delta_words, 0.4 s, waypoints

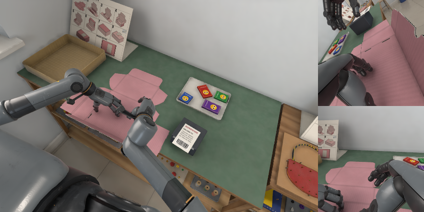R -54 640 440, -47 78 40, 60 -5 80, 65, tips 16 6 123, 27 88 125, 6 87 125, -16 88 121. L -199 756 501, 2 100 0, -99 2 11, 91, tips 17 7 123, 28 -100 125, 6 -100 124, -17 -100 121. Base. Camera 773, 6 81 58, 100 -7 0

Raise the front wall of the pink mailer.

R right 58 down 9 away 48 tipnear 11 cw 11 tipleft 23 open 14t501493500i501506500m500507500r499506500 L left 2 up 7 near 1 tipnear 1 tipleft 1 close 2t498498500i500500500m500499501r500500500 B500500500
